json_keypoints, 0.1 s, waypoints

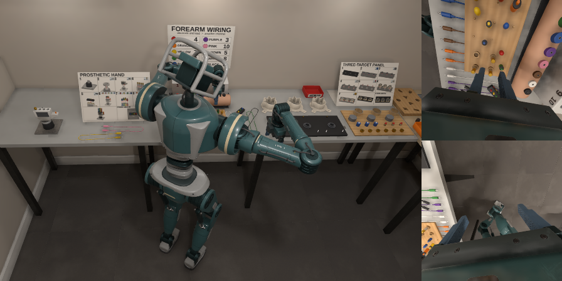R 290 -343 1023, 0 0 -100, -71 -70 0, 110. L 528 95 947, 0 0 -100, 86 50 0, 30. Base. Camera -877 -513 2120, 65 29 -71, 46 -89 6
{"right": {"points": [289.9, -343.1, 1142.7, 336.3, -297.7, 1022.6, 243.6, -388.9, 1022.8]}, "left": {"points": [527.7, 95.4, 1066.5, 549.6, 107.9, 946.6, 506.0, 82.5, 946.5]}, "base": [0.0, 0.0, 0.000]}

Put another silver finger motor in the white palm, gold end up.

{"right": {"points": [289.0, -343.8, 1142.1, 335.3, -298.4, 1022.0, 242.7, -389.6, 1022.1]}, "left": {"points": [527.7, 95.4, 1041.5, 549.6, 107.9, 921.6, 506.0, 82.5, 921.5]}, "base": [0.5, -0.8, 0.000]}
